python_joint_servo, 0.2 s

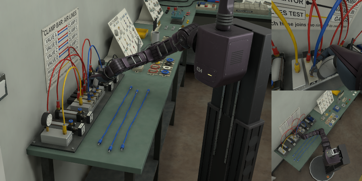R joints -14 57 5 112 12 -77 117, 420 -468 108, 50 2 -86, 5 -100 1, 8, tips 13 24 105, 13 54 106, 6 36 58, -8 33 53, -18 33 48. Torso joints 770. Base. Camera 1131 990 924, -50 -74 -45, -84 55 3
arm.servo_j([-0.241, 0.991, 0.081, 1.953, 0.204, -1.339, 2.050])
arm.gripper.move(0.008)
arm.move_thumb(0.013, 0.024, 0.105)
arm.move_index(0.013, 0.054, 0.106)
arm.move_middle(0.006, 0.036, 0.058)
arm.move_ring(-0.008, 0.033, 0.053)
arm.move_little(-0.018, 0.033, 0.048)
torso.move(0.770)
base.move(0.000, 0.000, 0.000)

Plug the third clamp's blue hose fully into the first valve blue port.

arm.servo_j([-0.242, 0.992, 0.084, 1.955, 0.206, -1.340, 2.050])
arm.gripper.move(0.007)
arm.move_thumb(0.013, 0.027, 0.105)
arm.move_index(0.013, 0.051, 0.106)
arm.move_middle(0.005, 0.036, 0.061)
arm.move_ring(-0.008, 0.033, 0.055)
arm.move_little(-0.017, 0.032, 0.050)
